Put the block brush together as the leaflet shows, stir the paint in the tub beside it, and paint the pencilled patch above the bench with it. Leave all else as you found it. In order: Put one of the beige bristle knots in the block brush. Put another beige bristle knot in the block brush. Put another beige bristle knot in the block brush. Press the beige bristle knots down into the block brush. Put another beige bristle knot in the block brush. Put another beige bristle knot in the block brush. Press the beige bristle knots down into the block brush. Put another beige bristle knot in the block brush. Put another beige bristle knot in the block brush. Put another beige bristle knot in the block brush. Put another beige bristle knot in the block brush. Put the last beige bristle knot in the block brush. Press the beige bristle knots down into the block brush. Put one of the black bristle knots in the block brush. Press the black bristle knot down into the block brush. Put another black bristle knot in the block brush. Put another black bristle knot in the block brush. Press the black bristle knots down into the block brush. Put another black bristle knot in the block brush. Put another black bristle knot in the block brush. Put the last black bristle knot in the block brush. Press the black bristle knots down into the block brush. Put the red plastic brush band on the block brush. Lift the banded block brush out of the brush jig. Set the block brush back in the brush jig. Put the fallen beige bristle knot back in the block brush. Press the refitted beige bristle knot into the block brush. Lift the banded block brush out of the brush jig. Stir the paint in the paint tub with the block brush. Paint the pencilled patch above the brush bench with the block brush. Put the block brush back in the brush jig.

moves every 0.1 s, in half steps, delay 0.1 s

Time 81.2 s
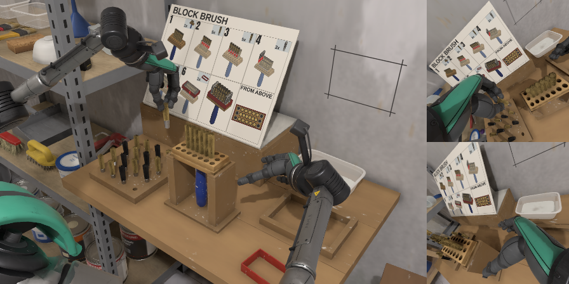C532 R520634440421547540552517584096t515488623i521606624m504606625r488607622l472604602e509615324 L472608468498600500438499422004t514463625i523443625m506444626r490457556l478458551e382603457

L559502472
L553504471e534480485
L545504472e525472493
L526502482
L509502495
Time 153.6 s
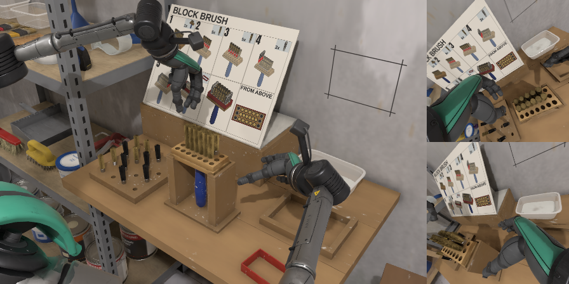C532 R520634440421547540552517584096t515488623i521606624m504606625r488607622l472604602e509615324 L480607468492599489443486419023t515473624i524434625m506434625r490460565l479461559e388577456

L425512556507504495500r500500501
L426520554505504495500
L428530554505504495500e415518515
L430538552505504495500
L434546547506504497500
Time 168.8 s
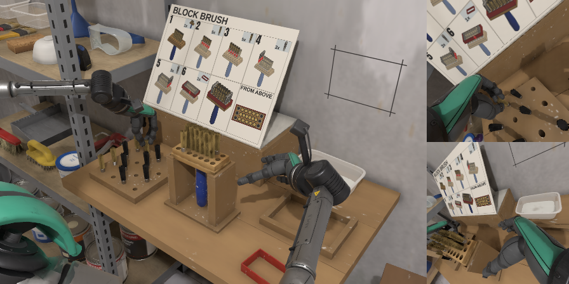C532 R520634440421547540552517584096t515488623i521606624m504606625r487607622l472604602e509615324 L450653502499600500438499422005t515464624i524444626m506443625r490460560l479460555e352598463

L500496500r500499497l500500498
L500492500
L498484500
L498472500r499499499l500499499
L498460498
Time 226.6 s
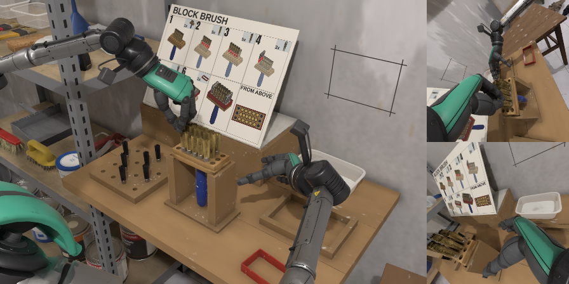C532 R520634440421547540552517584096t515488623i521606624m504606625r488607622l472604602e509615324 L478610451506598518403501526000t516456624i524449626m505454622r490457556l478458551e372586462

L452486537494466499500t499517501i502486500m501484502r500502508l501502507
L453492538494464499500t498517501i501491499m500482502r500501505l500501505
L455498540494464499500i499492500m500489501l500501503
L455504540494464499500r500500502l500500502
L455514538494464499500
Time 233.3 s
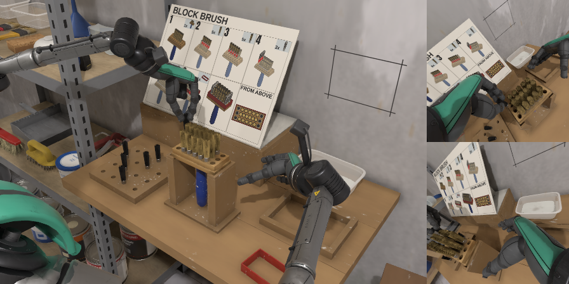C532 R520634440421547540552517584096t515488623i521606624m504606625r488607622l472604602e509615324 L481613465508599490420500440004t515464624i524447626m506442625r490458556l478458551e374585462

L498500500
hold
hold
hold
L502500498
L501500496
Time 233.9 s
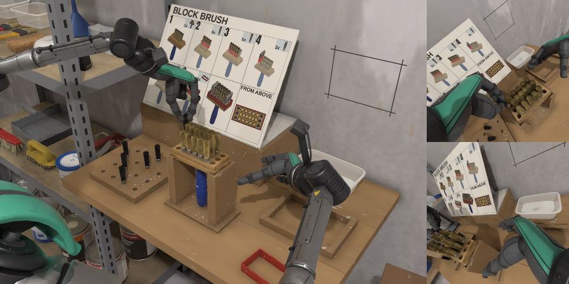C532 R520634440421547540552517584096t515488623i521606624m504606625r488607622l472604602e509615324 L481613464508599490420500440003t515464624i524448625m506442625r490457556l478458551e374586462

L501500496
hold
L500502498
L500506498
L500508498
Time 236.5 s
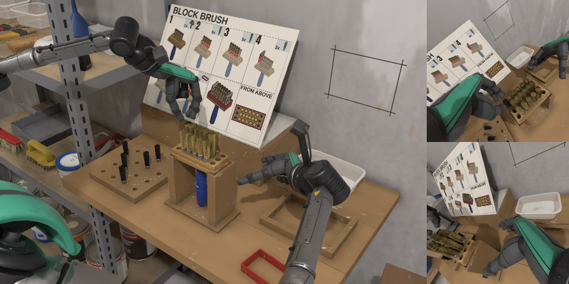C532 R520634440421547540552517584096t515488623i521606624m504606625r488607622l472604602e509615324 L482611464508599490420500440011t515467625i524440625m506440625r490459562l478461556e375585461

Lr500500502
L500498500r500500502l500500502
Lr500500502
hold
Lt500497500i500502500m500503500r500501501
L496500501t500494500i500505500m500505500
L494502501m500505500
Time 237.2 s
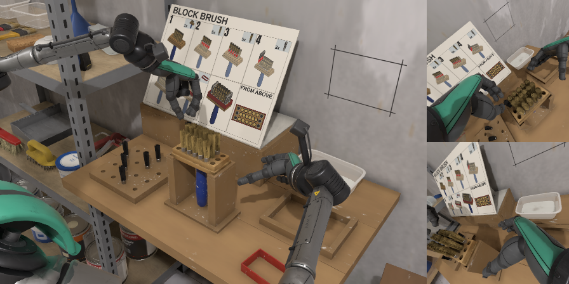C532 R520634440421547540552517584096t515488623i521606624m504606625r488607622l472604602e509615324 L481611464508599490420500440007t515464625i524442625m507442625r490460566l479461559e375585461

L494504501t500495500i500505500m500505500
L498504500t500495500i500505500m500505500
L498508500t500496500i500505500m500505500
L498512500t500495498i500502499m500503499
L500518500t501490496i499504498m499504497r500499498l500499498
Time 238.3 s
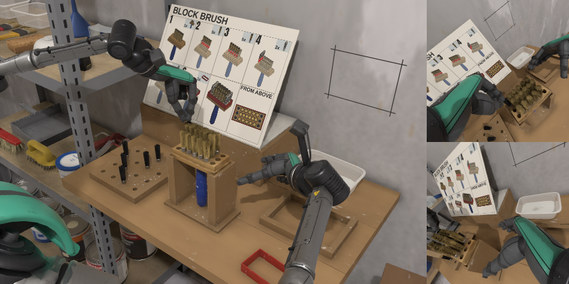C532 R520634440421547540552517584096t515488623i521606624m504606625r488607622l472604602e509615324 L481613464510599491420502439000t515456624i523449625m506449625r490460560l479460554e373587462

Ll500499498
L500514498r500499497l500499498
L500492498l500499498
L498470498e504478499
L479462511502498502500t501496498i500500499m500500499r500500501l500500501
L453472524502494502500t500508500i501491500m500490500
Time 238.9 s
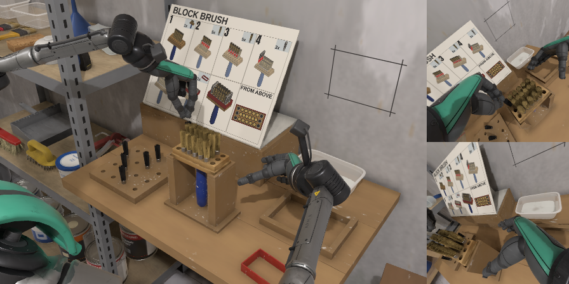C532 R520634440421547540552517584096t515488623i521606624m504606625r488607622l472604602e509615324 L480609465508599491421501439000t515456624i523448625m506449625r490459557l478459552e373584462

L433488531503492504500t500517500i502486500m500484500r500500505l500501504
L426498532503490504500t500517501i502486501m500487500r500501505
L419512525503490506500i500491501m500491501
L416526517503490506500m500497500r500500502l500500502
L418540507503490506500r500500502e423508498
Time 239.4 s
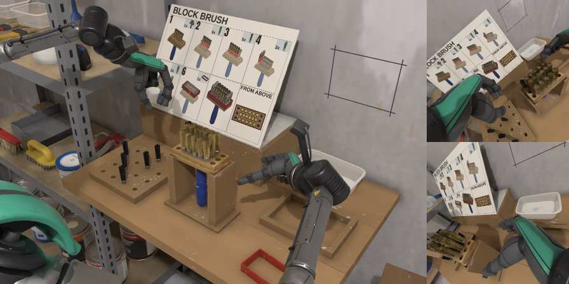C532 R520634440421547540552517584096t515488623i521606624m504606625r488607622l472604602e509615324 L460610472505600494426500433025t515473625i524433626m506433626r490460563l478460556e356585464

L423550500503490506500r500500502l500500502
L433562495503490506500r500500503l501501503
L443572495503490506500
L457580496503490506500
L467584496505488505500
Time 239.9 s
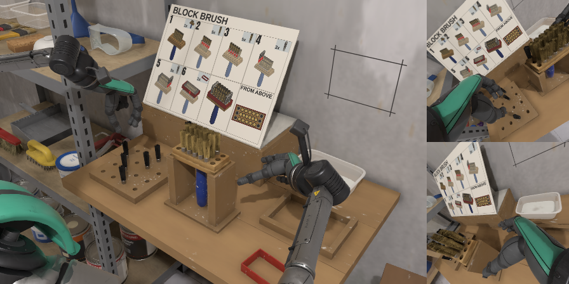C532 R520634440421547540552517584096t515488623i521606624m504606625r488607622l472604602e508615324 L443627472502600498433499426026t515474625i524433626m506433625r490460566l479461560e340590462

L475584497504490503500
L482578498503492504500
L488570498e496516499
L494562499
L498550500
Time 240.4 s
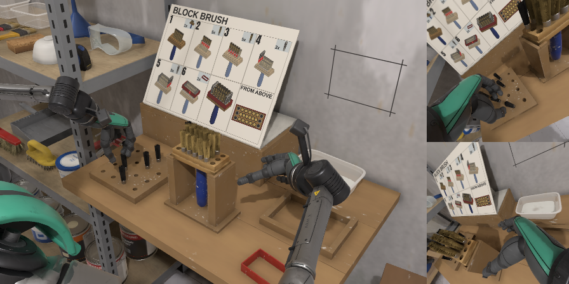C532 R520634440421547540552517584096t515488623i521606624m504606625r487607622l472604602e509616324 L439647471499600500437499422026t515474625i524433626m506433625r490460567l479461560e337595461

L500538500
L500524498
L500514498
hold
L500502500
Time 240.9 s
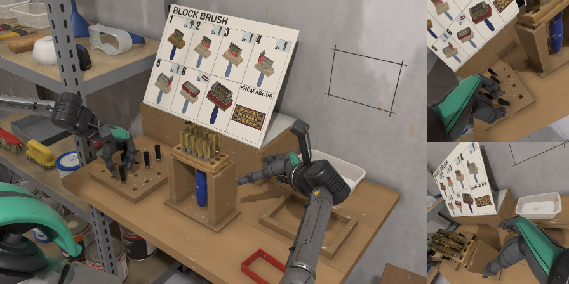C532 R520634440421547540552517584096t515488623i521606624m504606625r488607622l472604602e509615324 L439653471499600500437499422026t515474625i524433626m506433625r490460567l479461560e337598460

Lt500496500i500504500m500502500
Lt500494500i500506500m500505500
Lt500494500i500507500
Lt500495500i499507500m500505500
Lt500495500i499507500m500505500
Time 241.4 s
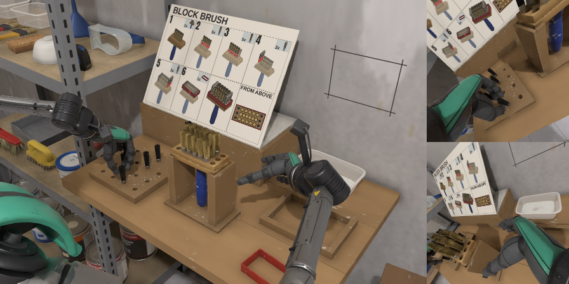C532 R520634440421547540552517584096t515488623i521606624m504606625r487607622l472604602e509615324 L439653471499600500437499422014t515468625i524440626m506438625r490460567l479461560e337598460

Lt500495499i500507499m500505500
Lt500495500i500507499m500505500
Lt500500499i500502499m500505500
Lt500498499i499502499m500501499
Lt501492498i499503499m500501499r500500498l500500499
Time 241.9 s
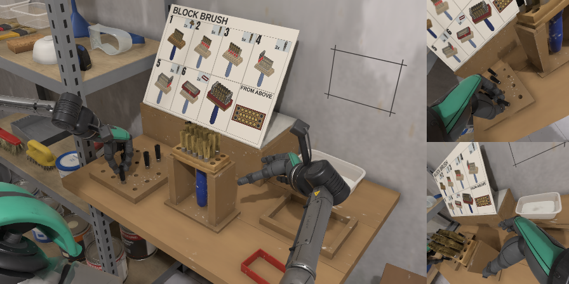C532 R520634440421547540552517584096t515488623i521606624m504606625r488607622l472604602e509615324 L439653471499600500437499422007t515467625i524445626m506444626r490460567l479461560e337598460

Lt501489497i499504499m500501499r500500497l500500497
Lm500502499
Li499506498m500504498r500500497
Lm500505498r500500497l501500498
Lr500500497l501499498
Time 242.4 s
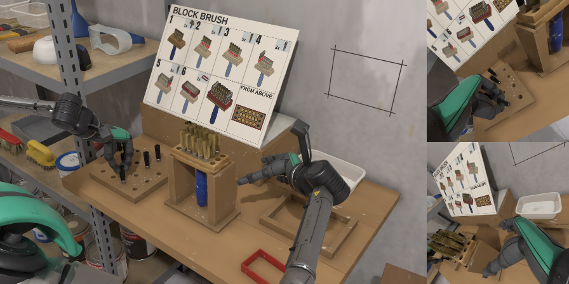C532 R520634440421547540552517584096t515488623i521606624m504606625r488607622l472604602e509615324 L439653471499600500437499422005t515464624i525445626m506442625r490460562l479461556e337598460

L500496498r500500497l500499498
L500490498r500500497l500500498
L500484500l500500498
L500472500
L502460500r500499498l500499498
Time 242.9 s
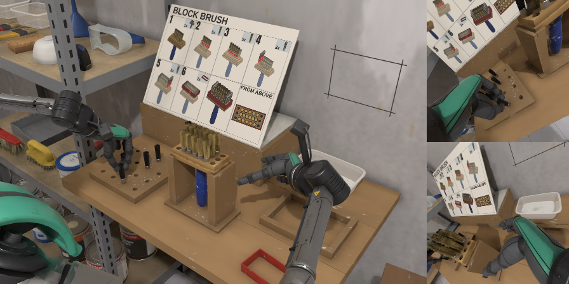C532 R520634440421547540552517584096t515488623i521606624m504606625r488607622l472604602e509615324 L439651471499600500437499422005t515465624i525445626m507443625r491460559l479460553e337597460

L502448500
L502436500
L504424499500502498500t502491498i498505498r499499499l500499499e498470502
L508416499499508494500
L512412496499510492500
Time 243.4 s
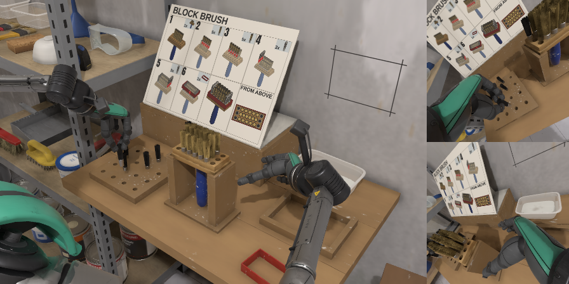C532 R520634440421547540552516584096t515488623i521606624m504606625r488607622l472604602e509615324 L440632471501600500436501424005t515465625i524445626m507443625r490459557l478458551e337591461

L516416496499510492500r500498499
L526416495501510492500
L535418493501512492500
L547424488499512492500e542474511
L558432482499510492500
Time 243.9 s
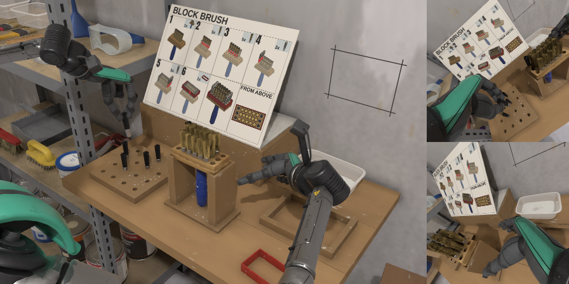C532 R520634440421547540552517584096t515488623i521606624m504606625r487607622l472604602e509615324 L446613470508600499429505430005t515465625i524445626m507443625r490457556l478458551e340587462

L570452477499510492500
L579472471501510492500
L577498470501510492500
L569514471501510492500t502490497i499506498m499505498
L557526476499508494500t502488496
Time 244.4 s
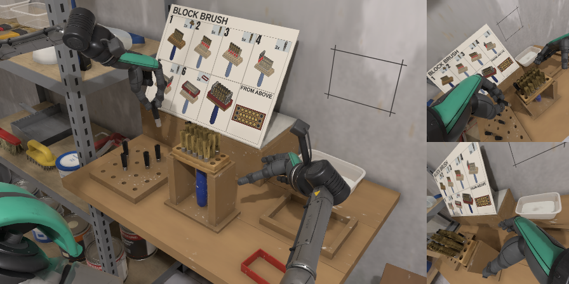C532 R520634440421547540552517584096t515488623i521606624m504606625r488607622l472604602e509615324 L465605463514599498423510437005t515464625i524445626m507443625r490457556l478458551e357583464

L548530482499506494500i498507498
L535528489t502490497i498506498e522508497
L524522495t502492498i498505498m500504498
L514512498
L508510497
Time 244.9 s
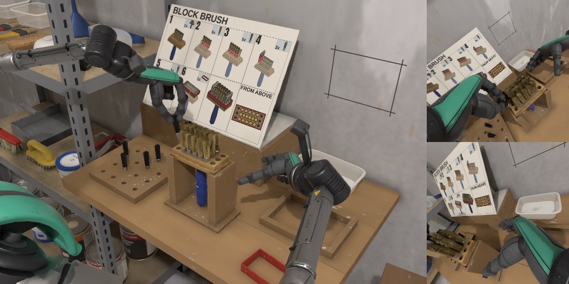C532 R520634440421547540552517584096t515488623i521606624m504606625r488607622l472604602e509615324 L476612459517599497421512439005t515464625i524445626m506443625r490457556l478458551e366586463

L504504499
hold
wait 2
L502498500
L504500499
L504504499
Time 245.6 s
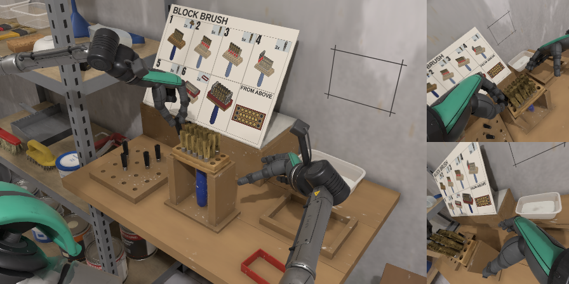C532 R520634440421547540552517584096t515488623i521606624m504606625r488607622l472604602e509615324 L477612459517598497422512439005t515464625i524445626m506443625r490457556l478458551e367587463

L502510500
L502512500
L502510500
L502506500
L502504498
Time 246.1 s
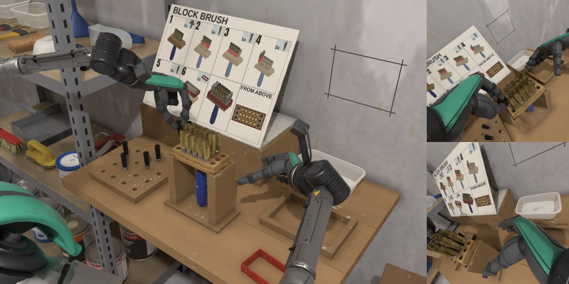C532 R520634440421547540552517584096t515488623i521606624m504606625r488607622l472604602e509615324 L478615459517598497422512439005t515464625i524445626m506443625r490457556l478458551e367588463

Lt501491497
hold
L500500500
hold
Lt501492498i499504499m500503499
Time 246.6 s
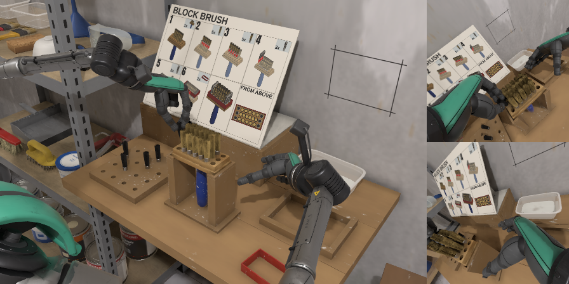C532 R520634440421547540552517584096t515488623i521606624m504606625r488607622l472604602e509615324 L478615459517598497422512439005t515464624i524445626m506443625r490457556l478458551e367588463

Lt500497499i500502499m500501499
Lt500501500i500499500m500499500
Lt500501500
Lt500502500i500498500m500498500
Lt500502500i500497500m500498500
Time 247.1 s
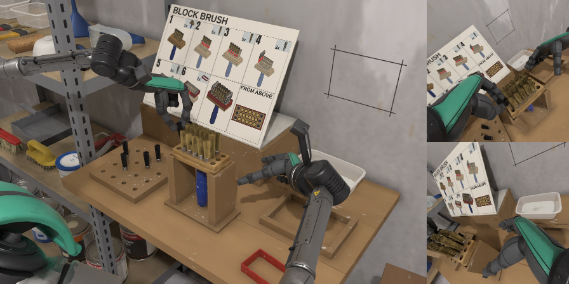C532 R520634440421547540552517584096t515488623i521606624m504606625r487607622l472604602e509615324 L478615459517598497422512439008t514466625i524444626m506441625r490457556l478458551e367588463

Lm500498500
Li500497500
Lt501500500i500497500m500501500
L500496500m500501500
L498492498
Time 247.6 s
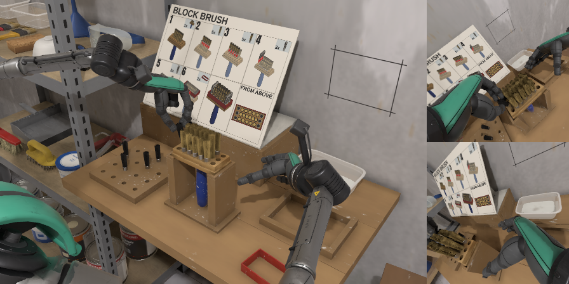C532 R520634440421547540552517584096t515488623i521606624m504606625r488607622l472604602e509615324 L478615459517598497421512439012t515468625i523441625m506440625r490457556l478458551e367588463

L498484498i500499501
L500476500
L500480500
Li500499500r500501502l500501501
Lt500499500m500499500r500502504
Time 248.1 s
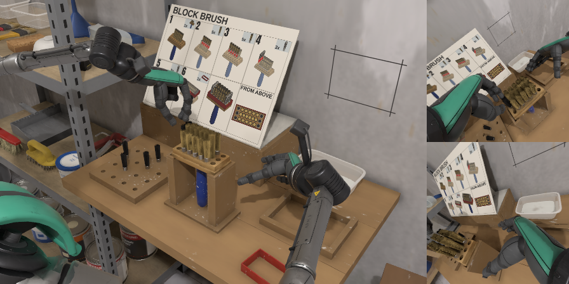C532 R520634440421547540552517584096t515488623i521606624m504606625r488607622l472604602e509615324 L478611459517598497421512439012t515468625i524440626m506441625r490457556l478458551e367587463

Lr500501503l500502505
Li500500499r500501506l500501504
L500492498r500501505l501502504
L500484498r500500504l501501503
L487478510500498502500t500506500i500494500m500494500r500500502l501501503
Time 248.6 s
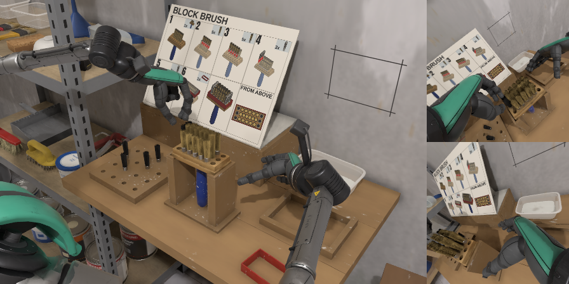C532 R520634440421547540552517584096t515488623i521606624m504606625r488607622l472604602e509615324 L478610459517598497422512439012t515467625i523440625m506440625r490460564l479461557e368586463

L467480528501496504500t500507500i500493500m500493500r500500502
L449484545501492506500
L443492554501490506500l500499501e452490504
L441506560501490506500r500500501
L444520562499490508500
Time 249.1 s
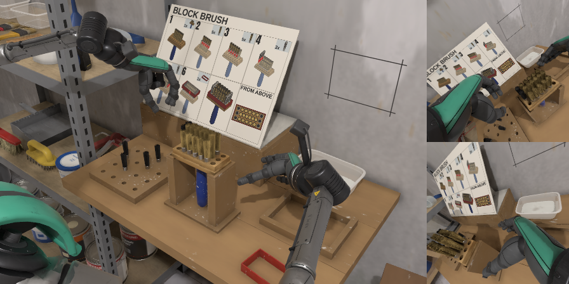C532 R520634440421547540552517584096t515488623i521606624m504606625r488607622l472604602e509615324 L467607469514599499425509435025t515473625i523433625m506433625r490460566l479461559e360584464

L449536559499490508500
L454552552499490508500
L462566545501490508500
L473574540501490508500e484516498
L482580531501490510500
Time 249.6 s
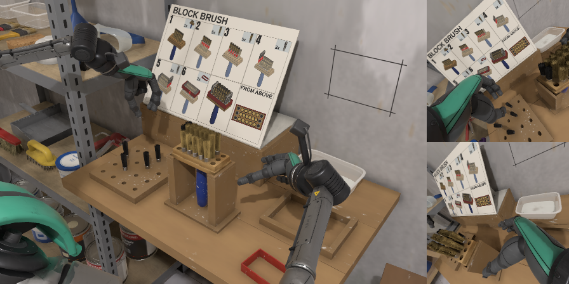C532 R520634440421547540552517584096t515488623i521606624m504606625r488607622l472604602e509615324 L454622484506600499431503427026t515474625i523433625m506433625r490460566l479461559e349589464

L487580524501488508500
L490580515501490508500
L493578511501490506500
L499570506501494504500
L498562502
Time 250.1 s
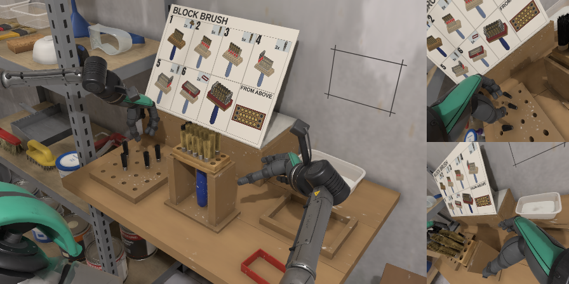C532 R520634440421547540552517584096t515488623i521606624m504606625r487607622l472604602e509615324 L452643488499600500438499422026t515474625i524433625m506433625r490460566l479461559e351595463

L498550498e500512498
L497542496
L500528498
L500518498
L500508498
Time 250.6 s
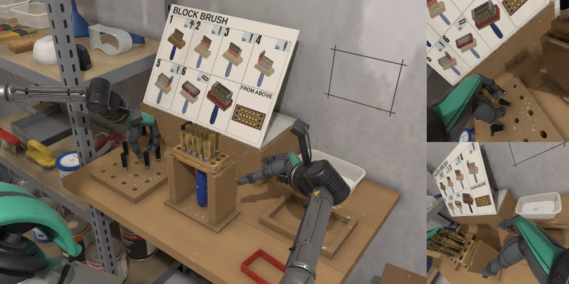C532 R520634440421547540552517584096t515488623i521606624m504606625r488607622l472604602e509615324 L452652488499600500438499422026t515474625i524433625m506433625r490460566l479461559e351598463

hold
L500500500
Lt500495500i500503500m500504500
Lt500494500i500504500m500505500
Lt500494500
Lt500495500i500504500m500505500
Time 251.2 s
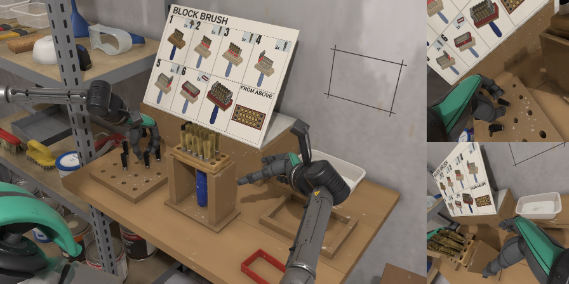C532 R520634440421547540552517584096t515488623i521606624m504606625r488607622l472604602e509615324 L452653488499600500438500422018t515469625i524436625m506436625r490460566l479461559e351598462

Lt500495500i500504500m500505500
Lt500495500i500504500m500505500
Lt500495500i500504500m500505500
Lt500499500i500501500m500505500
Li500499500m500505500
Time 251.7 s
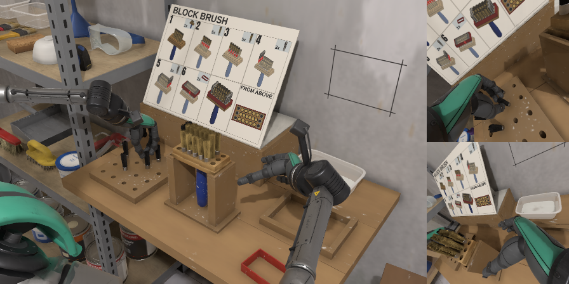C532 R520634440421547540552517584096t515488623i521606624m504606625r488607622l472604602e509615324 L452653488499600500438500422008t515464625i524440626m506443626r490460566l479461559e351598462

Lt500494498i500502499m500501499
Lt501488496i499504499m500502498r500500497l500500498
Lt500491497i499503499m500500498
Lt500493498i499504499m500502498l500500497
Lt500493498i499505499m500503499r500500497
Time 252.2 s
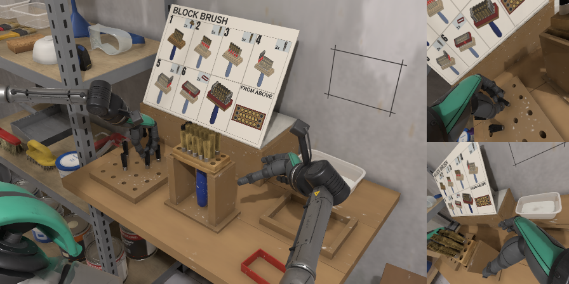C532 R520634440421547540552517584096t515488623i521606624m504606625r487607622l472604602e509615324 L452653488499600500438500422005t515462624i524439626m506443625r490459564l479461558e351598462

L500498498m500504499l501499498
L500496498t501492497r500500497l501499498
L500490498i499505498m500504498r500500497l501499498
L500482500t501491497l500500498
L500470500r500499497l500500498
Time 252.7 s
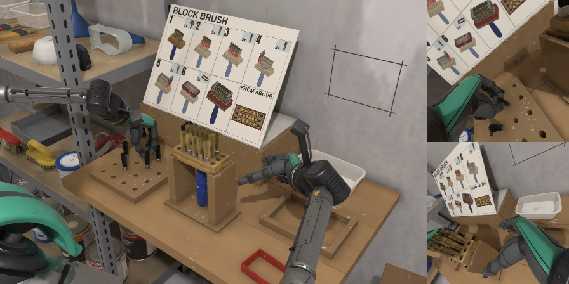C532 R520634440421547540552517584096t515488623i521606624m504606625r488607622l472604602e509615324 L452652488499600500438500422005t515462624i523440626m506444625r490459560l479460554e350598463

L500458498l500500498
L500444498i499506498l500499498
L500434498t500490497r499499498
L501424492499504496500l500499499e494470503
L500416486499508494500
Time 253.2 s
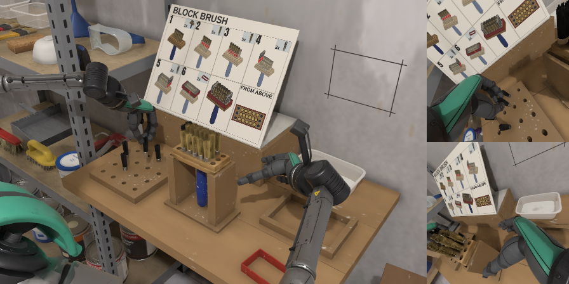C532 R520634440421547540552517584096t515488623i521606624m504606625r487607622l472604602e509615324 L452640488500600500438500422005t515462624i523440625m506444625r490458557l479459552e350595463

L499410476499510494500r500499499
L500412468499512494500
L505416459499512492500t501489497m500504498
L510424450499510492500
L517432441499510492500e508476501
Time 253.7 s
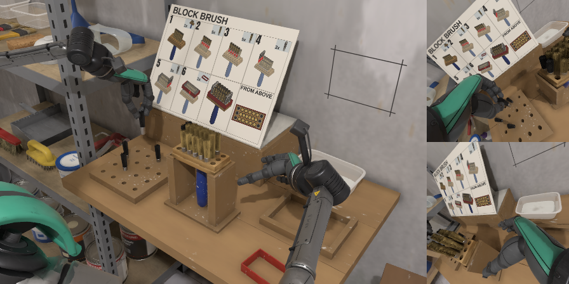C532 R520634440421547540552517584096t515488623i521606624m504606625r488607622l472604602e509615324 L452618481506600500431504428005t515462624i523440625m506444625r490457556l478458551e348588463

L524440434499510492500
L535456431499510492500i499507498
L543476432499510494500
L553498441499510494500
L556516452499510492500
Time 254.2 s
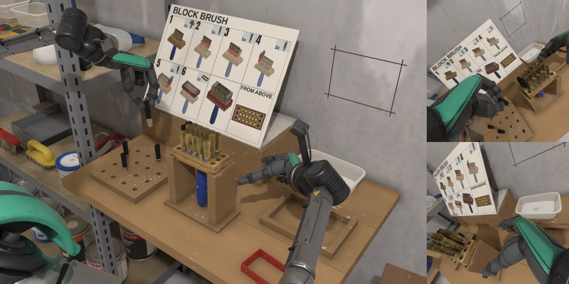C532 R520634440421547540552517584096t515488623i521606624m504606625r488607622l472604602e509615324 L460605464513599498425508434005t515462624i524440625m506444625r490457556l478458551e354583464

L554530469499508492500e536510499
L546532482501506494500
L535526489
L523520493500502500500
L512512498
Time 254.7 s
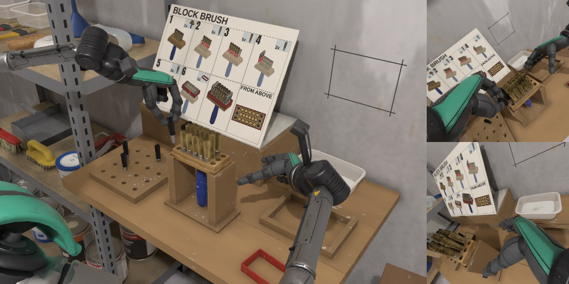C532 R520634440421547540552517584096t515488623i521606624m504606625r487607622l472604602e509615324 L474611456517598498422512439005t515462624i524440625m506444625r490457556l478458551e365586463

L506508497
L502504500500500498500
hold
hold
hold
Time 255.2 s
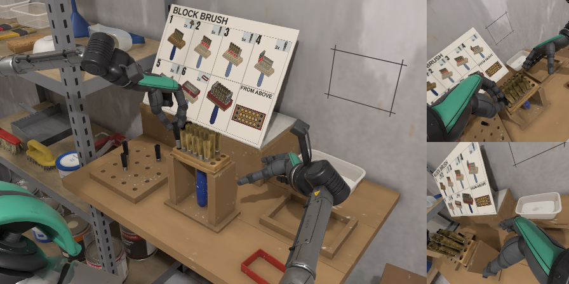C532 R520634440421547540552517584096t515488623i521606624m504606625r488607622l472604602e509615324 L475613455517598497421512440005t515462624i524440625m506444625r490457556l478458551e365587463

L496498501
L494498501
L494498501
L498500500
L500506498
L502508498
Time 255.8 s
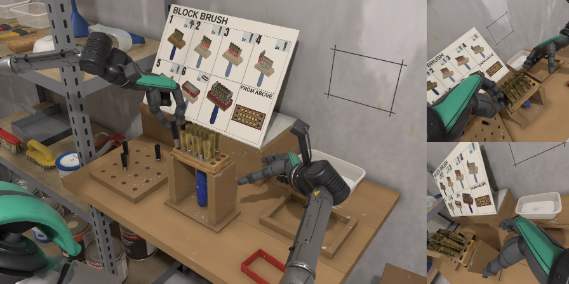C532 R520634440421547540552517584096t515488623i521606624m504606625r488607622l472604602e509615324 L474613456518598497421512439005t515462624i524440625m506444625r490457556l478458551e364587463

L502508498
hold
L500504500
hold
hold
